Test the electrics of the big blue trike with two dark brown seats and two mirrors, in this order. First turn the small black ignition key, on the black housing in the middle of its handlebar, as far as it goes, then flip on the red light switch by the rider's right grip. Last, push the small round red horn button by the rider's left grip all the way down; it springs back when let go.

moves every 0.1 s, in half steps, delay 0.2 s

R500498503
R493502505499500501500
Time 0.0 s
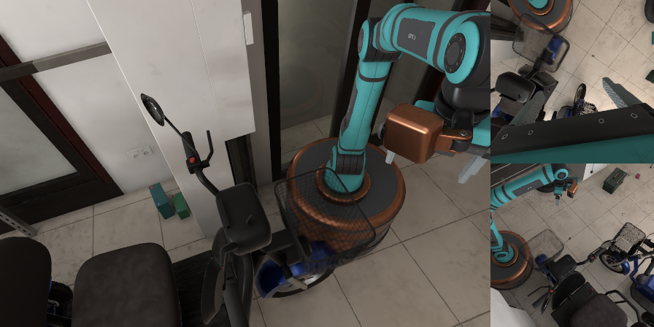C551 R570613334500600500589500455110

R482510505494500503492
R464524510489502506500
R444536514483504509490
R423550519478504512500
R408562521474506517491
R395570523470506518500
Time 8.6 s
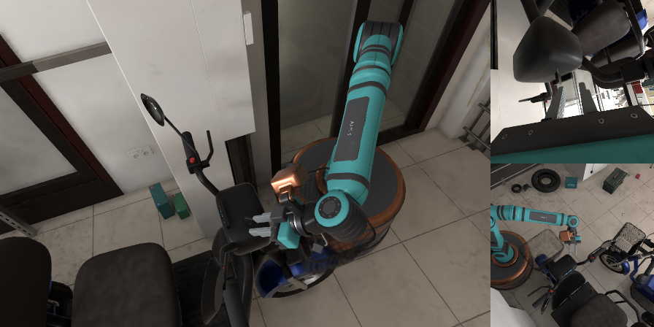C551 R485665332419553524472500404012

R463458377505498524500
R461464391505498521500
R459472409505498518500
R449486440504498514500
R441498470502500510500
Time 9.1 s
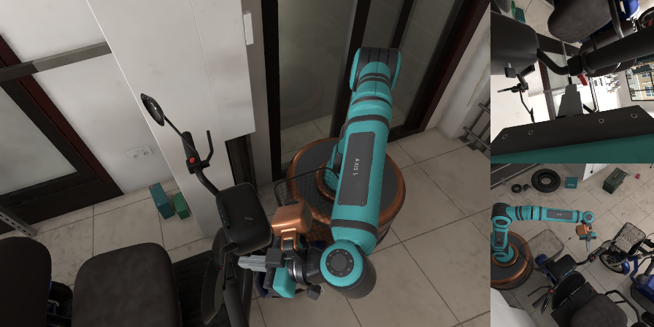C551 R478658307412540526472500404000

R435508497
R440514513
R454514518
R471510520
R491504519
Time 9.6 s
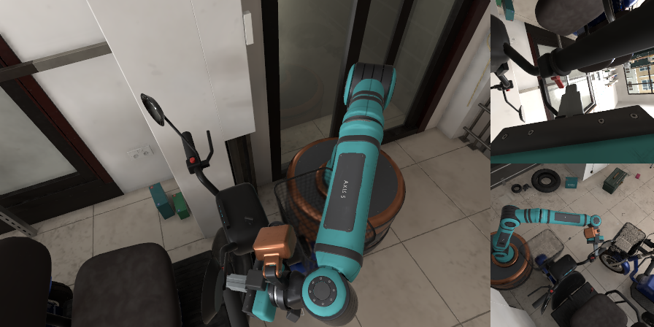C551 R466658302410535526472500404000

R506500517
R516498515
R520498513
R520500513500500500500
R519502512
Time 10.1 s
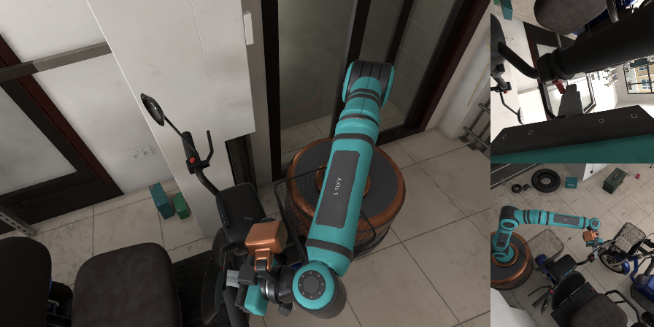C551 R465659304410534525473500404000

hold
hold
R503498506
hold
hold
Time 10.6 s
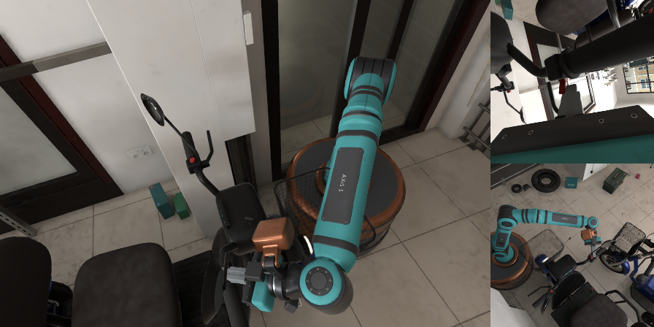C551 R467659306409534525473500404000

R518494501500500497500
R535488497500500494500
R568476491498496487500
R593466498498492482500
R595460529497480476500
R563470565496470475500
R520484600497464476500
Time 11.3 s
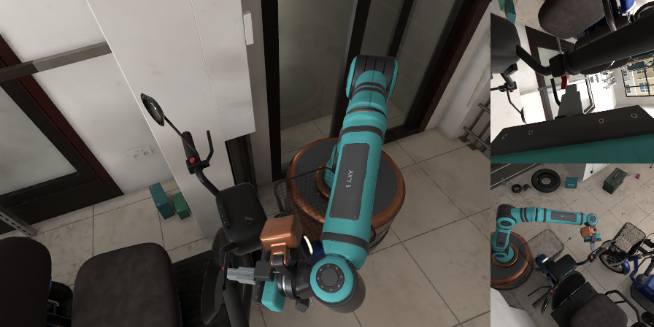C551 R478656305411540522477500403000

R492492619499464480500
R471500625501464484500
R462504628499464486500
R461502629499464489500
R462500631498464490500
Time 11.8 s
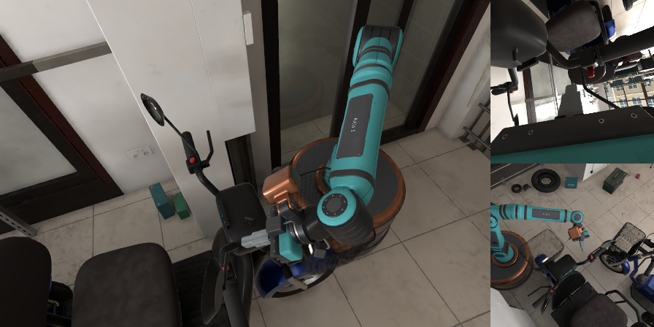C551 R480654325415553500501502400000

R464498629498464493500
R461498629498464496500
R461494629499466499500
R459494628497466500500
R461492626497466503500
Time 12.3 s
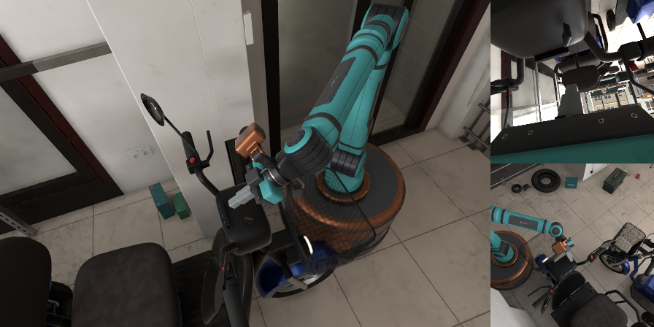C551 R472654351421558478527500404000

R461492624495468506500
R462488614495470509500
R465488604495474509500
R466488596495476509500
R468488592495476509500
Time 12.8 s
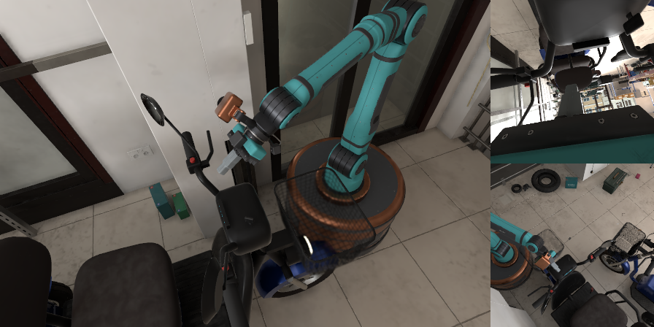C551 R463653378428555457550498413000

R469488591493476510500
R466492588495476512500
R460494585495474512500
R454498572495474512500
R444506544493476510500
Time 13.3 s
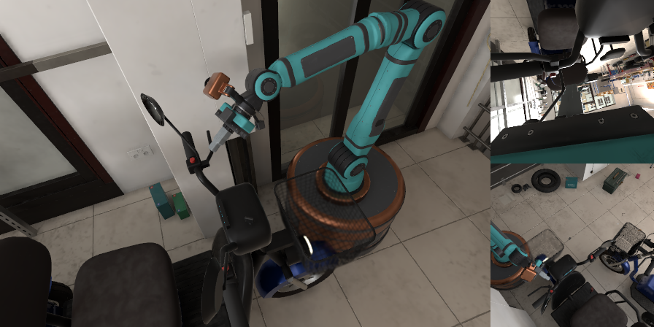C551 R457652394433549445563499422000

R441516511493480510500
R442524480493486507500
R451526461496490504500
R461524457497494503500
R470520462497496503500
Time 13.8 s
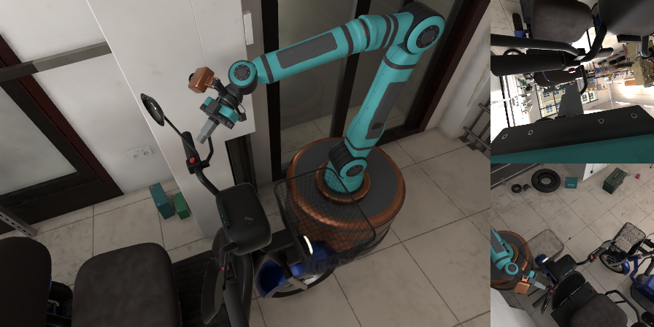C551 R445655400439542433574500433000

R482518475
R491516486
R497516494
R500516497
R500516500
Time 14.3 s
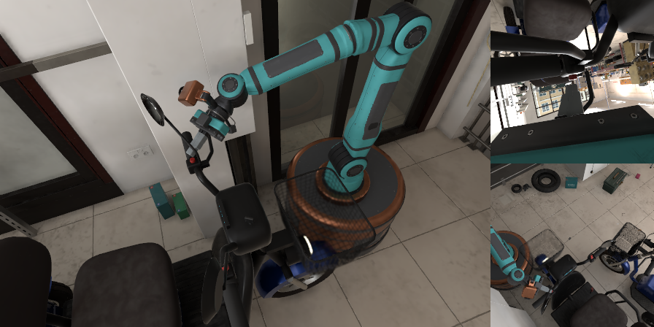C551 R440659393440541431575500434000

R501512501
hold
hold
hold
R504488504
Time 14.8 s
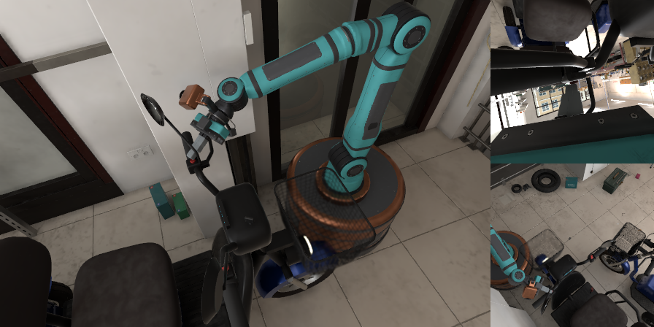C551 R440662393440540431575500434000

R510472509
R530456533
R554446557501500499540
R577440576504506496540
R592436578508514491540
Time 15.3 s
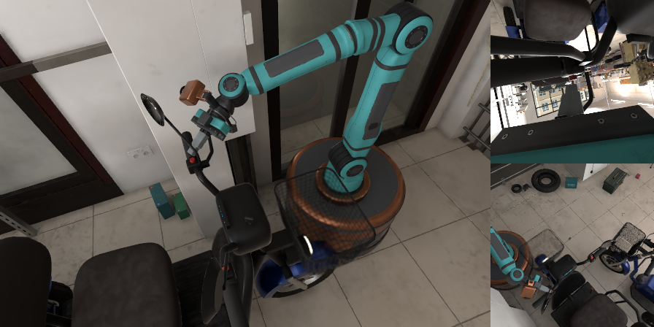C551 R443657397440541431575500434006

R594438566513522485540
R590442555518528484540
R578450542518526484540
R564460534515524487524
R545470525509518490500
